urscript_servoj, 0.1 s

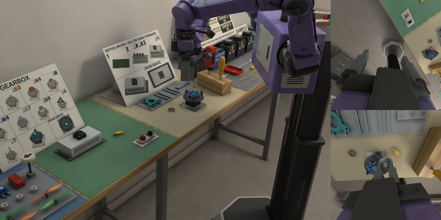R joints 148 33 10 130 -54 -43 95, 381 -257 132, 0 -1 -100, -56 -83 1, 19. L joints 164 26 19 101 -5 -87 48, 480 251 374, 0 0 -100, 0 -100 0, 94. Torso joints 844. Base. Camera 607 1484 895, -5 -88 -48, -100 4 2
servoj([2.5804, 0.5731, 0.1667, 2.2725, -0.9432, -0.7510, 1.6587]) # right
rq_move(204) # right
servoj([2.8536, 0.4474, 0.3309, 1.7576, -0.0903, -1.5150, 0.8372]) # left
rq_move(0) # left
set_torso([0.844])
set_base([0.000, 0.000, 0.0000])

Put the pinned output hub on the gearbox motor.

servoj([2.4698, 0.5148, 0.3133, 2.2656, -0.9990, -0.7469, 1.5805]) # right
rq_move(255) # right
servoj([2.8526, 0.4484, 0.3304, 1.7581, -0.0915, -1.5132, 0.8363]) # left
